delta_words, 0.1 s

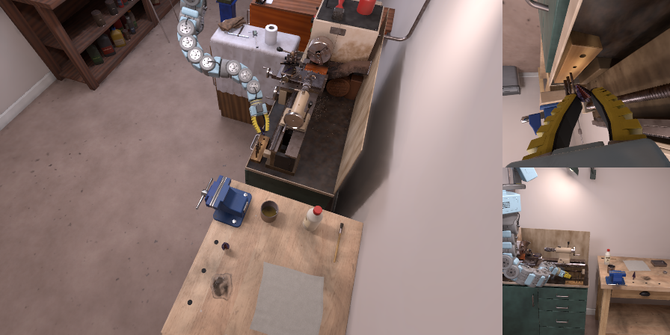R 58 1079 865, 22 56 -80, 96 0 27, 17. Base. Camera 1117, 0 86 52, 100 0 0

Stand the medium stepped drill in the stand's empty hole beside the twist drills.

R right 1 up 3 tipaway 1 tipright 4 close 5 B500500500
